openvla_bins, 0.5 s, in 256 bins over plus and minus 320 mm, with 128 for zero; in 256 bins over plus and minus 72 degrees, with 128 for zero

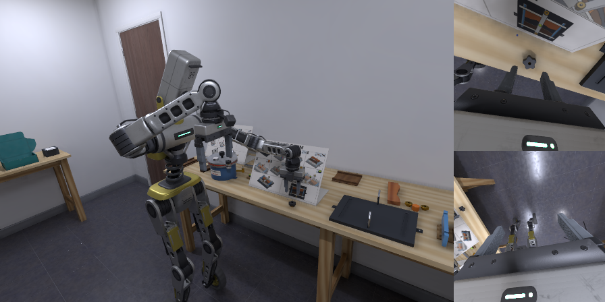R -31 27 731, 8 94 33, -64 30 -71, 110. L 330 201 1194, 8 94 33, 83 12 -54, 48. Base. Camera 699, -9 -94 -33

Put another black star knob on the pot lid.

128 128 128 128 128 128 255 130 148 134 128 127 128 112 128 128 128
